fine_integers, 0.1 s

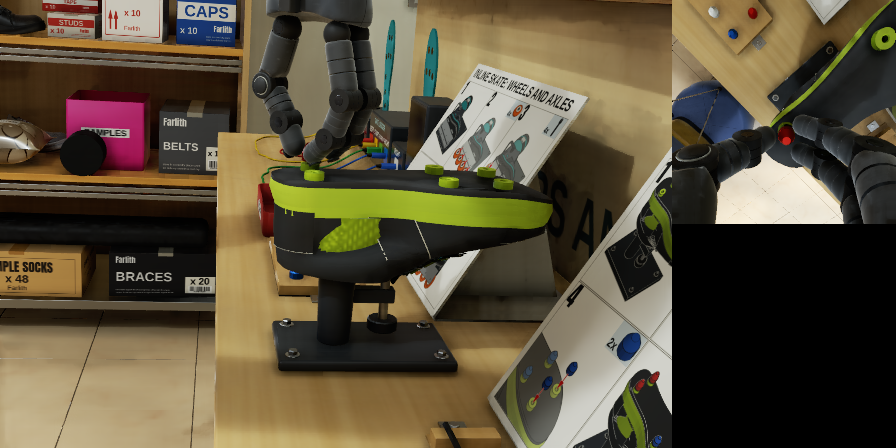R 565 -119 215, -1 0 -100, 71 -70 0, 15, tips 0 -20 177, 15 18 178, -15 18 179. Base. Camera 473 -968 359, 14 96 -26, 99 -13 7
56490,-11941,21463,-28989,-12097,89,1517,0,-1953,17709,1517,1780,17807,-1517,1847,17857,0,0,0

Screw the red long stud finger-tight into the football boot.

56487,-11945,21482,-28990,-12086,83,1332,0,-1657,17708,1517,1535,17804,-1517,1553,17854,2,0,-2
